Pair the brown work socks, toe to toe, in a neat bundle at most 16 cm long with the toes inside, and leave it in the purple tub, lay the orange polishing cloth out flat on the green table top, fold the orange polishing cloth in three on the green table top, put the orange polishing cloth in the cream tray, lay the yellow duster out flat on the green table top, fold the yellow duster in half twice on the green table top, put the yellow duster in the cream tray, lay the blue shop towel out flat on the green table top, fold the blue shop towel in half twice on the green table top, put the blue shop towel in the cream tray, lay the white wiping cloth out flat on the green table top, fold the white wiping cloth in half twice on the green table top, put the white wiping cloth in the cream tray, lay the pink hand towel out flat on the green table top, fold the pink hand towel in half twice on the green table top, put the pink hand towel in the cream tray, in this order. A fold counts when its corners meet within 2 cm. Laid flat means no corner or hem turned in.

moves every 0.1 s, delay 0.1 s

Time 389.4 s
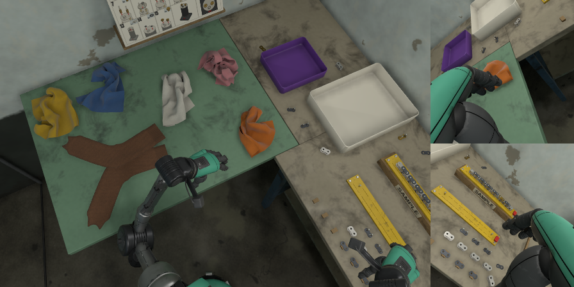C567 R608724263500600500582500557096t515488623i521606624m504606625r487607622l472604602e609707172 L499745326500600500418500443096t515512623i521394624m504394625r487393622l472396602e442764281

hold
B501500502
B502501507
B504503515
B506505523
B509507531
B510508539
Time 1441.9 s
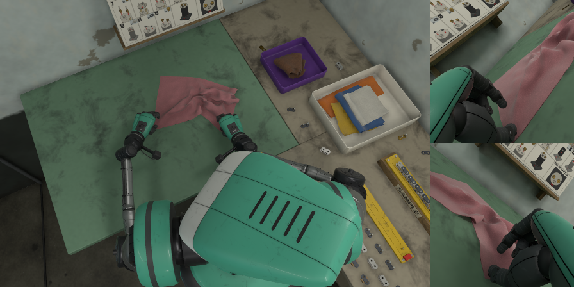C567 R508797396476585548461447575010t515529624i515564626m507544574r490540566l479539560e606753322 L444796399516585550474553419013t515473624i515433626m506457574r490460566l479461560e438768273

R537503511500506500500 L537504522500505500500 B492513526
R537503511499506500500e520490494 L538504522500505500500 B493514527
R537502511499506500500t499495501 L538504523500505500500 B493514527
R537502512500506500500 L538504523500506500500t500508501e516500524 B493514526
R536503511500505499500 L537504522500506500500 B492513526
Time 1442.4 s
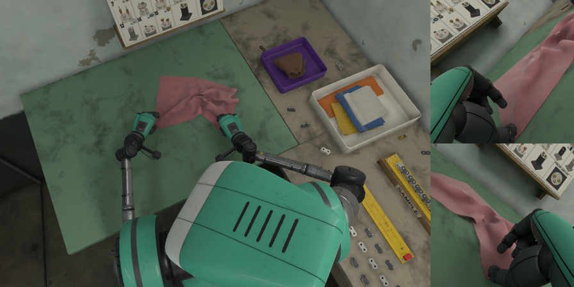C567 R508797396476585547462447576010t515529624i515564626m507544574r490540566l479539560e605749322 L444796399516585550474553419013t515473624i515433626m506457574r490460566l479461560e437768273

R536503511500505499500 L537504522500505500500 B492513526
R536503511500505500500 L536503523500505500500 B493513526
R535502510500506500500e517488495 L535503521500505500500 B493513525
R533502510500505500500 L534503521500505500500 B493513524
R532502510500505500500 L533504520500505500500 B493512523
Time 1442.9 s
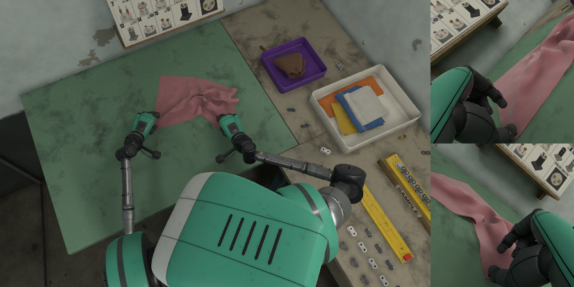C567 R508797396476585548462447575009t515530624i515564626m507544574r490540566l479539560e603743322 L444796399517585550473553419013t515473624i515433626m506457574r490460566l479461560e437766273

R531502509500505500500 L531503519500505500500 B494511522
R530503509500504500500 L530503518500504500500t500507501 B494511521
R528502509500504500500 L528503517500504500500 B495511520
R526502508499504500500 L526503516500504500500 B495510519
R523502508500504499500 L524503515500503500500 B495509517
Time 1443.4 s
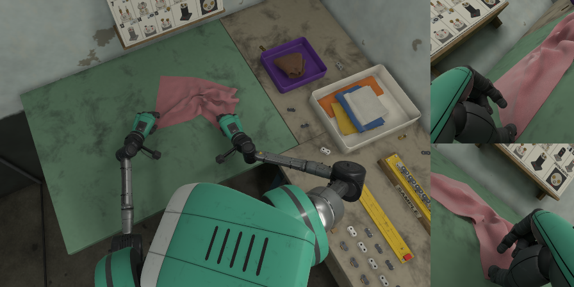C567 R508797396476584548462446575010t515529624i515564626m507544574r490540566l479539560e601738322 L444796399517585550473553420013t515473624i515433626m506457574r490460566l479461560e436763273

R522503507500503499500 L522503514500503500500 B495508516
R520503506500503500500 L520503512500503501500 B496507514
R518502506500503500500 L517503511500503500500t500507501 B497506513
R515503505500503500500 L515503510 B497506511
R513503505 L513503508500502500500t500506501 B497505509
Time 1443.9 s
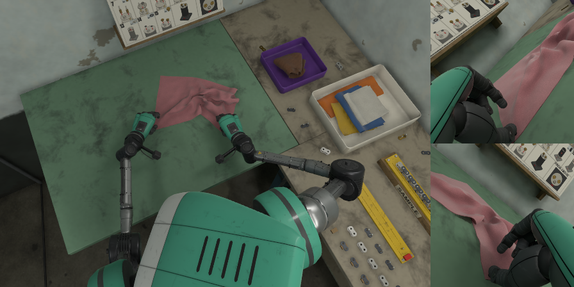C567 R508797396476584548461446575010t515529624i515564626m507544574r490540566l479539560e599734322 L444796399517585550473553420013t515473624i515433626m506457574r490460566l479461560e436760273

R510503504e503493501 L510503506 B498504507
R508502503499501500500t501495501 L507503505 B499503506
R505502503 L505503504 B499502504
R503503502500501500500
Rt501496500 L501503501t499505502
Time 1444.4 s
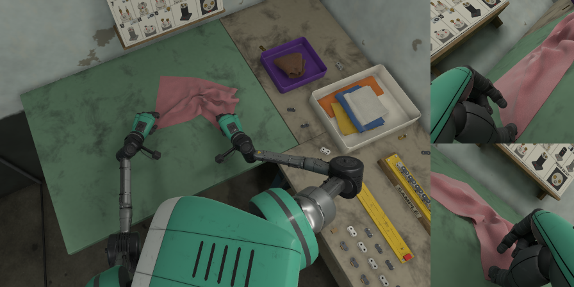C567 R507797396476585547461447575010t514529624i515564626m507544574r490540566l479539560e598732323 L444796398516585551474553419013t515473624i515433626m506457574r490460566l479461560e436758273

hold
Lt499505501
hold
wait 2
R503501498500499500500t500495502 L495501495500499500500e494503493
R505501495500498500500 L490501489500498500500e487507486
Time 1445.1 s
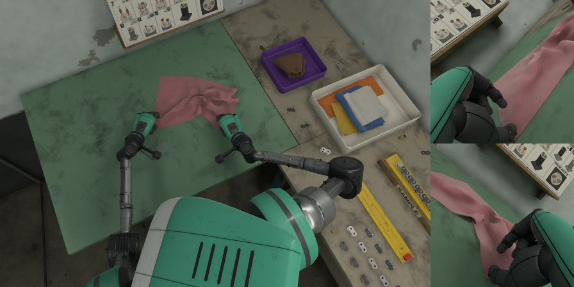C567 R508797396476585548462447575010t515529624i515564626m507544574r490540566l479539560e598731322 L444796398516585551474553419013t515473624i515433626m506457574r490460566l479461560e435759273

R506501492500497500500 L486501484500497500500e482508480
R505501489500497500500t499495501 L486501481e481508478
R504501488500496500500 L485501478500497500500e481508476
R501502487499495500500 L485501476500497500500e480508473
R498502486499494500500 L486502473500496500500e478506469
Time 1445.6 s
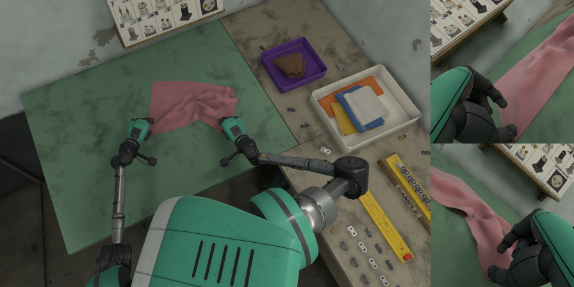C567 R510797392473584547458446573010t515529625i515564626m507544574r490540566l479539560e602728321 L437796390514585551478553418014t515474625i515433626m506457574r490460566l479461560e426763261

R494501483500493500500 L486502470500496500500
R492501481500493500500 L487501467500496500500t500504501
R490501481500494500500 L487501466500497499500
R489501481499494500500 L487501467500497499500
R488501482499494500500t500496500 L487501467499496500500
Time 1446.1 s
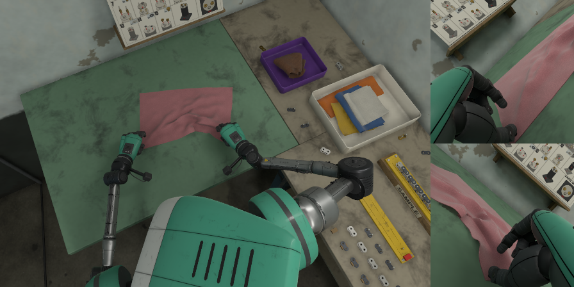C567 R507797383469584544450446568010t514529625i515564626m507544574r490540566l479539560e603726320 L431796374511584552483554417014t515473625i515433626m506457574r490460566l479461560e422766244

R488502482500493500500 L487501467499496500500t501503500
R487502481500493500500t501497500 L487501467500497500500
R486501481500493500500 L486502467500497500500t500503500
R485501481499494500500 L486501467500497500500
R485501482500494501500 L486501467500497500500
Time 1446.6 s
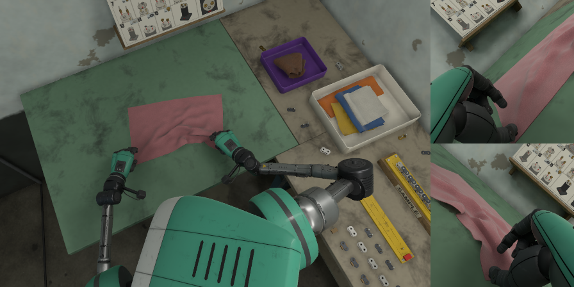C567 R501797374464585540442447562011t514528624i515564626m507544574r490540566l479539560e603728319 L425796358507585553488553416013t516473624i515433626m506457574r490460566l479461560e421767227

R485501483500494501500 L487501467500497500500
R487501484500493500500t501498501 L490501469500497500500
R488501485499493500500 L493501471500497500500t499503500
R490501488500494500500t502498501 L495501474
R491501489500496500500 L496501476499498500500
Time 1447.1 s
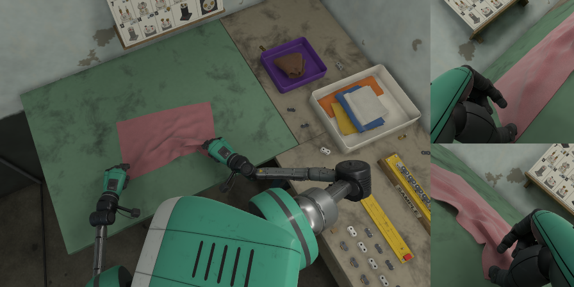C567 R494797366460585535436447556009t515529624i515564626m507544574r490540566l479539560e602730319 L420796342505584553492554416013t515473624i515433626m506457574r490460566l479461560e420764212

R492501490500496500500 L497500478
R493501490499496500500 L498500478500499500500
R494501491500496500500 L499500479500499500500
R494501492500496500500 L500501480500499500500
R495501492500496500500 L502501481500499500500t500502501
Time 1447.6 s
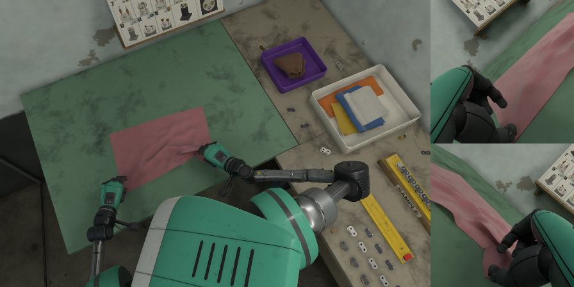C567 R491797361458585533433447551009t515530624i515564626m507544574r490540566l479539560e602731319 L419796332504585553494553415013t515473624i515433626m506457574r490460566l479461560e421760202

R496501494499496500500t501496501 L502501483500499500500
R498501496 L502500490500499500500
hold
Rt500496501
L500501500
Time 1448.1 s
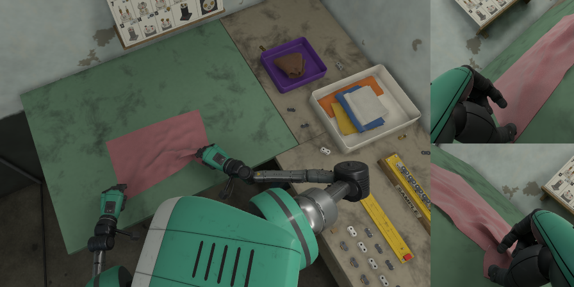C567 R490797359457585531430447549009t515530624i515564626m507544574r490540566l479539560e602730319 L420796326503585553496553415013t515473624i515433626m506457574r490460566l479461560e422758197

hold
R503501501500498501500 L500501498
R508501502500494501500t500495501 L500501495
R513500502501491501500e507487499 L500500492
R515500501500490500500 L500500491
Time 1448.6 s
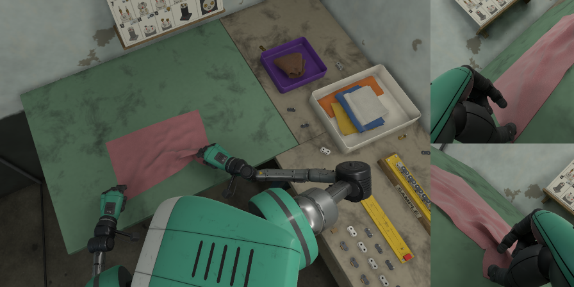C567 R492797359454584528428446543009t516530625i515564626m507544574r490540566l479539560e603728318 L420796324503585553496553415012t515472624i515433626m506457574r490460566l479461560e422757195

R514501501500491500500t499495500 L500500492
R513502500500492499500t499496500 L501500492
R512502499500493499500 L501500493t500504501
R511501498500493500500 L502501493
R510501496499493500500 L502501493
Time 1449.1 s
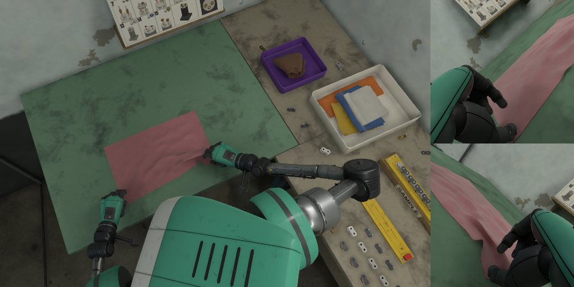C567 R498797359451584522422446533010t515529624i515564626m507544574r490540566l479539560e606722318 L421796320503585553496553416013t515472625i515433626m506457574r490460566l479461560e422755192

R509501495499493500500t499496501 L503501492
R510501494499495500500e501485507 L504501492
R510501493500497500500 L505501492
R510501492 L506501490t500504500
R509501490 L506501489
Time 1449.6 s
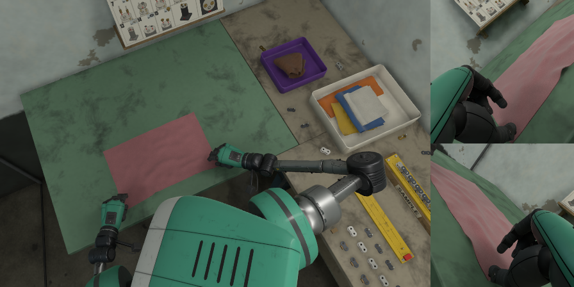C567 R503797356449584518420446527009t515530624i515564626m507544574r490540566l479539560e607716320 L423796316503585553496553415012t515472624i515433626m506457574r490460566l479461560e423753188

R509501488 L507501488
R509501486 L508501488
R506501489 L507501490
R503501494 L504501494t501505501
hold
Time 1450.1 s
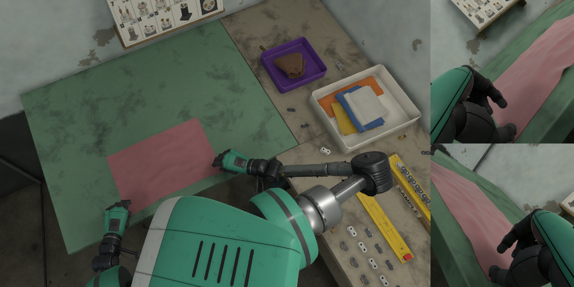C567 R506797351449584518420446527009t514530624i515564626m507544574r490540566l479539560e609712319 L426796311503585553495553416012t515472624i515433626m506457574r490460566l479461560e425750184

hold
Rt501495501
hold
R501501499 L499501499
R502501499 L498501498
R503501499t501495501
L499501499
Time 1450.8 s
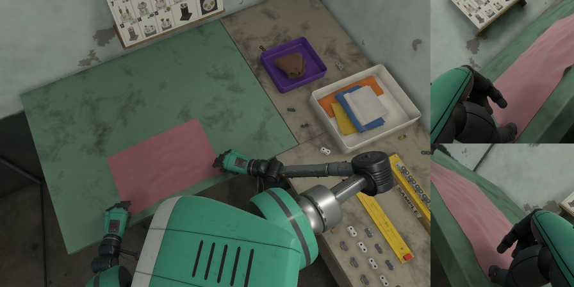C567 R507797350449584518420446527009t515530624i515564626m507544574r490540566l479539560e609712319 L425796311503585553496553415013t516473624i515433626m506457574r490460566l479461560e424749183

L499501499t499504501
Rt501494501i500501500 L499500500t499505501
R499497501499502498500 L500497501498500500500
R498492502498503496500t500493501i500502500 L500493503496500501500t499506501i500499500
R497488502498504495500 L500488504495500501500t499506501
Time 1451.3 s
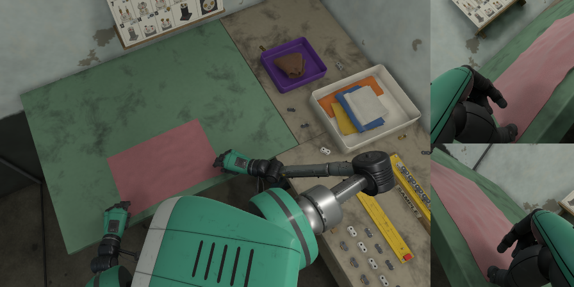C567 R507796350452586518419449530014t516525625i515565626m507544574r490540566l479539560e609710319 L425795311503586551495551414017t515476625i515433626m506457574r490460566l479461560e426750183

R497487502499504495500t499499500i500502500 L500487504495500500500t499501500e516511505
R497490502498505494500t500502499 L501489504494500500500t500497499
R498493502497505493500t500503499 L501493503492500500500
R498495502496505493500 L500495503491500501500
R498495502496505493500t499500500i500501500 L500496503491500501500i500499500
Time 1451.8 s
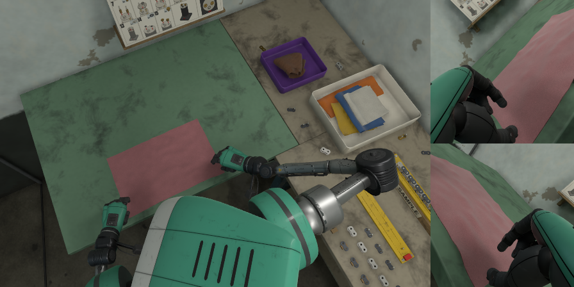C567 R506791351463591517417459538014t516526624i515567626m507544574r490540566l479539560e610707319 L425791312502592540495540409016t515475624i515432626m506457574r490460566l479461560e432755187

R498495503496506492500 L500496503491500501500
R498496503495506491500i500501500 L500496502491500501500
R499497503495506490500t500499500i500502500 L501496502490500500500t500501500
R500497503494507489500 L502497503487500500500
R501498502494507490500 L501497503488500501500
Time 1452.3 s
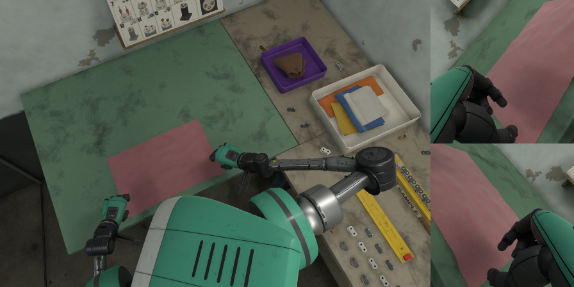C567 R506790353479597513417476550016t515525624i515569626m507544574r490540566l479539560e609708320 L426790313501597523495523403017t515476624i515431626m506457574r490460566l479461560e430760195

R500499501496504493500 L500498502493500501500
R500500500
hold
hold
hold
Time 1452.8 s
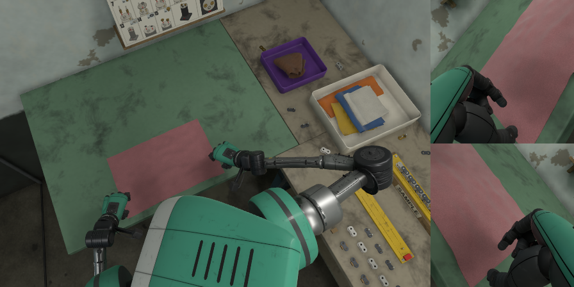C567 R506789353486598510418482554017t515525624i515569626m507544574r490540566l479539560e608709321 L426789313501598517495517402017t515476624i515431626m506457574r490460566l479461560e429762199

hold
hold
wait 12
R500506499497500496500 L499505499494500500500
R499511498493500491500 L499511497488500501500
R499513498491500488500 L498514497485500501500
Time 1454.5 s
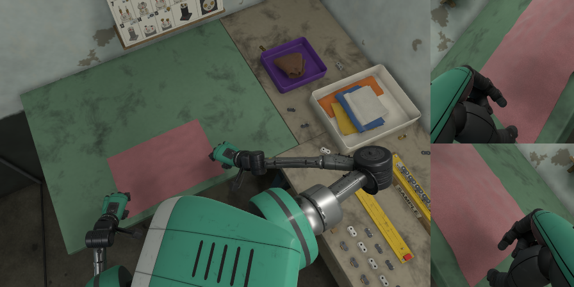C567 R506791353489599508417486554017t515525624i515569626m507544574r490540566l479539560e607711322 L426791312501599513495513401017t515476624i515431626m506457574r490460566l479461560e427763201

R498512498491500487500 L499512498485500501500
R499511498491500487500 L499510499485500501500
R498509499492499488500 L500509500486500501500
R499507500495499492500 L500508500491500501500
R499506500498500497500 L501507500
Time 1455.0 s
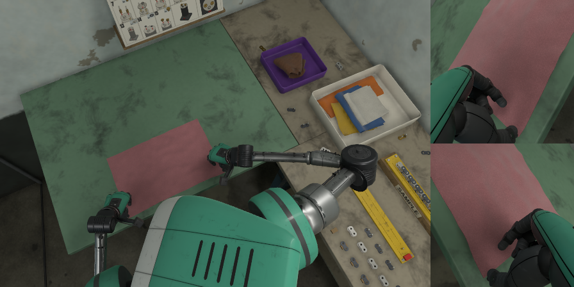C567 R507797351510599493417512554017t515525624i515569626m507544574r490540566l479539560e601720327 L425797311499599488495488401017t515476624i515431626m506457574r490460566l479461560e423765211

R501505499 L501505500499500500500
R501504499 L501503499
Li500499500
hold
R501502498 L501502498i499499500
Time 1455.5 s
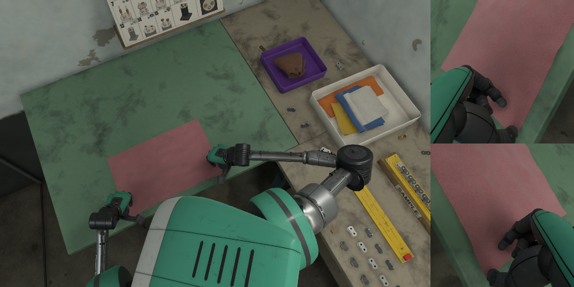C567 R507798351511599492417513554017t515525624i515569625m507544574r490540566l479539560e601720327 L425798310499599486495486401017t515476624i515432625m506457574r490460566l479461560e423765212

R503502496 L502502496
R505502492 L503502492i500498500
R506502489 L505502488i500499500
R507502486 L506502486
R508502485 L507502485
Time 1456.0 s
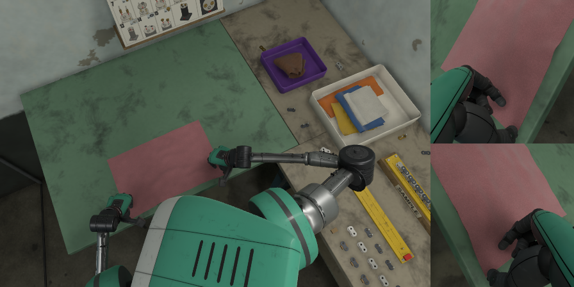C567 R508798349511599493417513554017t515525624i515570625m507544574r490540566l479539560e602719325 L427798307499599487495487401018t515476624i515430625m506457574r490460566l479461560e424764207

R508502486 L506502486
R507502488 L505502487i500500501
R506502490i499499500 L504502490
R504502493 L503502492
R503502496i500498500 Li501502500
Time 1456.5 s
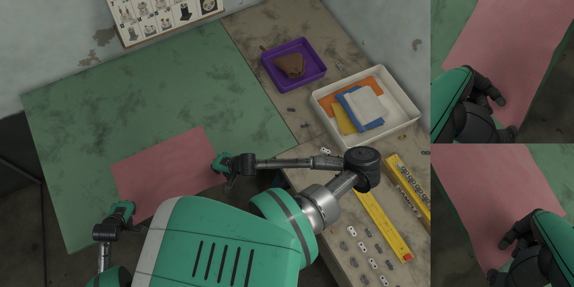C567 R511798343511599493417513554017t515525624i514570626m507544574r490540566l479539560e605716323 L429798302499599487495487401018t515476624i514429626m506457574r490460566l479461560e426762202

hold
hold
hold
R502502497 L502502496
R503502495i501498499 L503502494
Li500501499
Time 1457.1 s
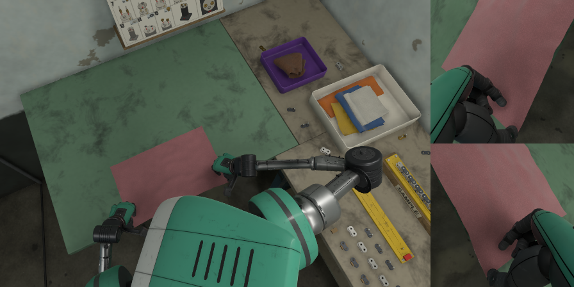C567 R511798342511599493417513554017t515525624i515569626m507544574r490540566l479539560e605715323 L430798301499599487495487401017t515476624i515431626m506457574r490460566l479461560e426762200

R502501497500500500500 L501502498500500500500
R502498499502500503500 L500499498503500500500
R502495498504500506500 L500496497507500500500
R502492498505500508500i499501501 L500493496510500499500e509491479
R503492496506500509500 L501492496511500499500
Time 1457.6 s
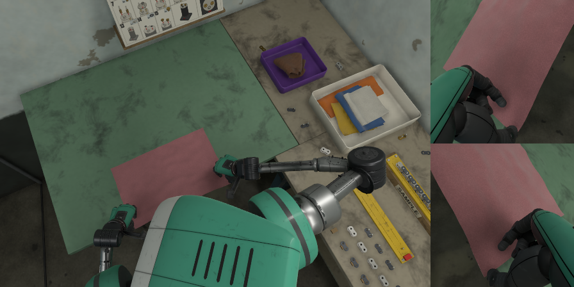C567 R512797341506600496416507554016t515525624i515568625m507544574r490540566l479539560e607711321 L430797300499600493495493400017t515476624i515431625m506457574r490460566l479461560e428759195

R504496497508500511500 L501495495513500499500i500499501
R504499496509500513500 L501499494515500499500
R505502494509500513500 L501502492516500499500
R506503493509500513500 L501502490517500499500
R507503493509500513500 L501503489517500499500
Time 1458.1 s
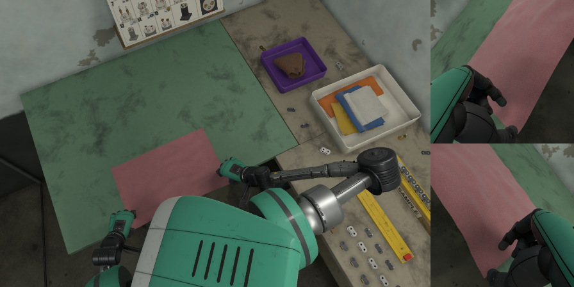C567 R514796339486598510417483554017t515525624i515569626m507544574r490540566l479539560e611704318 L431796298501599517495517402017t515476624i515430626m506457574r490460566l479461560e434750180

R507503493509500514500 L501503489517500499500
R506503493509500515500 L502504491517500499500
R505504493510500515500 L502505491517500499500
R504505494510499515500 L501505493517500499500
R503505495510499515500 L500505494517500499500
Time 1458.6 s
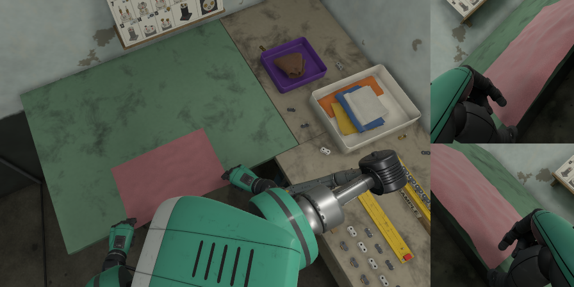C567 R516798336463589525425455549017t515525624i515569626m507544574r490540566l479539560e611706316 L432797294502589545495545411017t515476624i515430626m506457574r490460566l479461560e428736171

R502506497509500514500 L500506497516500499500
R500507499508500512500 L500508498515500499500
R499508500507500511500 L500508501514500499500
R498508500507500511500 L500509502513500499500
R497508500507500510500 L501508503512500499500
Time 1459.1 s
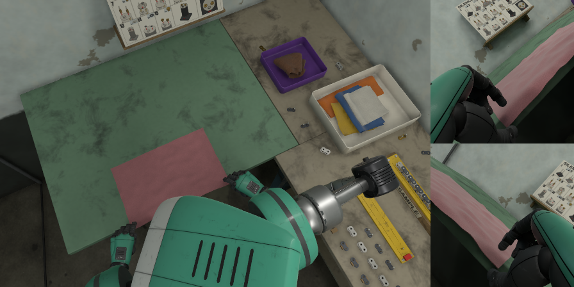C567 R516801336444575536437433540017t515525624i515569626m507544574r490540566l479539560e609716316 L432800293503575567496567426017t515476624i515430626m506457574r490460566l479461560e417734175

R497507501507500510500 L502507503512500499500
R496504502505500507500 L502504504509500499500
R495502503 L501501505
R494500504 L500500507
R494500505500500500500 L500500508
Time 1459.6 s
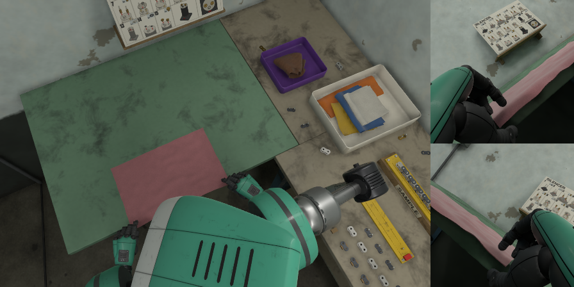C567 R514803337436564542446423535017t515525624i515569626m507544574r490540566l479539560e607723315 L432802296504564577497577436017t515476624i515430626m506457574r490460566l479461560e416739179

R494499506 L500500509
R493500507 L499499509
R495500505 L499499507
hold
hold
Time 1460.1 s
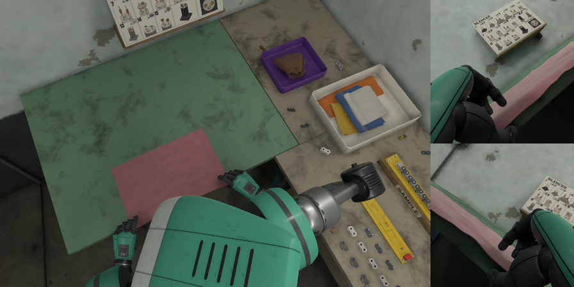C567 R511803339436564542446423535017t515525624i515569626m507544574r490540566l479539560e607725316 L432802300504564576497577436017t515476624i515430626m506457574r490460566l479461560e416741181

hold
R500497499t500502500i500497500 L500498500t500499500i500502499
R499495500t501506499i501493499m500500499r500500499l500500499 L499497501t500495499i500507498m500500499r500500499l500500499
R499495500t500502500i500497500m499500500r500499500 L499496501t500498500i500503500m499500500r501500500l501500500
R500496500t500502499i500497499r500500499 L499497500i500499500r500500501
Rt500506499i501494499m500500498r500500498l500500499 L499498499t500495499i500503499m500500499r500500499l500500499
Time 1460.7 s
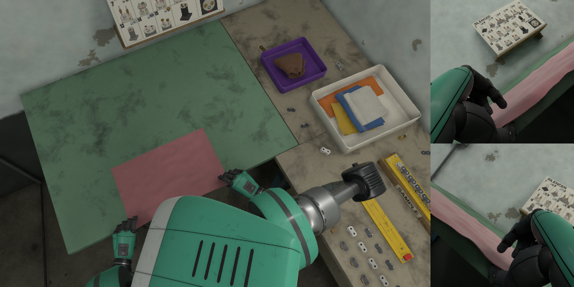C567 R511801339436564542446423535011t515528624i515565625m506543574r490540566l479539559e607723316 L432801300504564576497577436013t515473624i515434625m506457574r491460566l479461560e416741180

R502498499t500503500i501496500m500500501r500500501l500500501 L499499498t500497500i500504500m500500501r499500500l499500500
R502499499i500498501m500500501r500500501l500500501 L499499498t500497501i500502501
R502499498t500501501i500499501 L500499498t500498501i500501501l500500501
R501500499t500499500i500499499 L500499498t500496500i500504500
Rt500505499i500494498m500500499r500500499l500500499 Li500504499m500500499l501500500
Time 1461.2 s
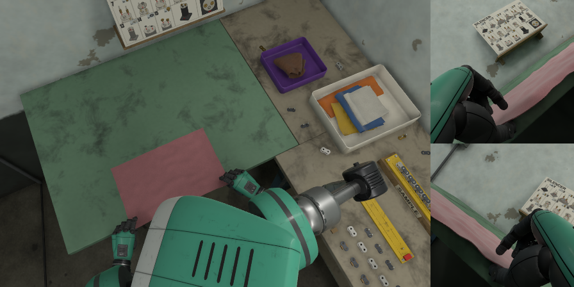C567 R511801339436564542446423535005t515532624i516560626m506543574r490540566l479539560e607723316 L432801299504564576497577436007t515469625i516437626m506457574r490460566l478461560e416740180

Rt499500500i500499500m500500499r499500500l501500500 Lt501492498i501508498m500500497r500500498l501500498
Rt500504499i500497499r500500499l500500499 Lt500496500i500503500m500499500r501500500l501500500
Rt500499501i500502501m500500501r500500501l500500501 Lm500500501
Rt500503501i500498501 Lt499499501i500501501r500500501l500500501
Lt499497500i500503500
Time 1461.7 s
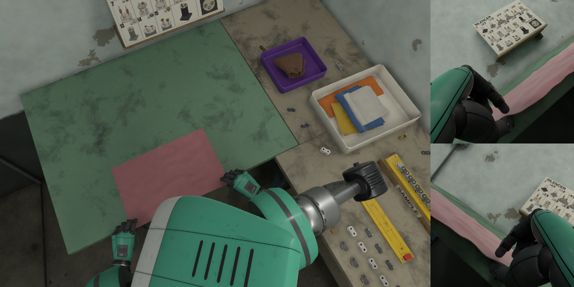C567 R511801339436564542446423535002t515534624i516558625m506543574r490540566l479539560e607723316 L432800299504564576497577436000t515463624i516442625m506457574r490460566l479461560e416740180

Rt500505500i500495500 Lt500496500i501504500
Rt500506500i501494500 Lt500495500i500504500
Rt500504500i501495500 Lt500495500i500505500
Rt500500499i501495499 Lt500493499i501506499
Rt500504499i500497499 Lt500492499i501508498
